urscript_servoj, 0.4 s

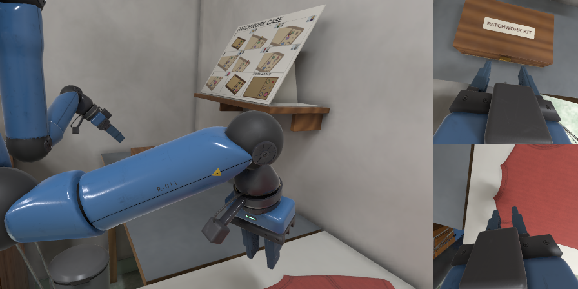R joints 3 18 95 14 -99 -41, 590 -187 138, 25 23 -94, 67 -74 -1, 28. L joints 87 -8 124 42 -95 -58, 248 548 170, 68 20 -71, 29 -96 0, 62. Torso joints 705. Base. Camera 418 -553 420, 21 95 -24, 98 -20 6
servoj([0.0506, 0.3174, 1.6609, 0.2515, -1.7256, -0.7160]) # right
rq_move(180) # right
servoj([1.5101, -0.1422, 2.1582, 0.7271, -1.6545, -1.0203]) # left
rq_move(88) # left
set_torso([0.705])
set_base([0.000, 0.000, 0.0000])

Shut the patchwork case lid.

servoj([1.5432, 0.0469, 1.9198, 0.7369, -1.6483, -1.0749]) # left
rq_move(196) # left
